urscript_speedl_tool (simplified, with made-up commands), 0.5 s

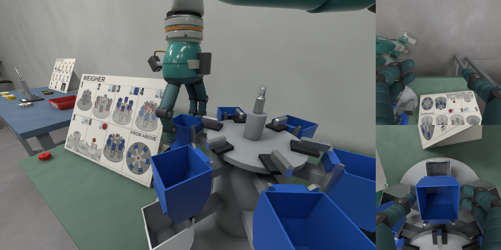R -6 122 249, 0 100 -1, 52 1 85, 71, tips 0 -45 146, 12 43 147, -12 43 147. L -455 -74 -30, 0 100 0, -82 0 58, 75, tips 0 47 145, 12 -45 147, -12 -45 147. Base. Head -18 26. Camera 314, 0 44 90, 100 0 0

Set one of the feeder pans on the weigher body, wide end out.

right: speedl(in_tool([-0.007, 0.012, -0.085, 0.00, 0.00, 0.00]), a=5)
right: rq_move(120)
right: set_thumb([0.000, 0.011, 0.000])
right: set_index([0.000, -0.008, 0.000])
right: set_middle([0.000, -0.008, 0.000])
left: speedl(in_tool([0.000, 0.000, 0.000, 0.00, 0.00, 0.00]), a=5)
left: rq_move(102)
left: set_thumb([0.000, 0.000, 0.000])
left: set_index([0.000, 0.000, 0.000])
left: set_middle([0.000, 0.000, 0.000])
set_base([0.000, 0.000, 0.000])
set_head([0.00, 0.00])
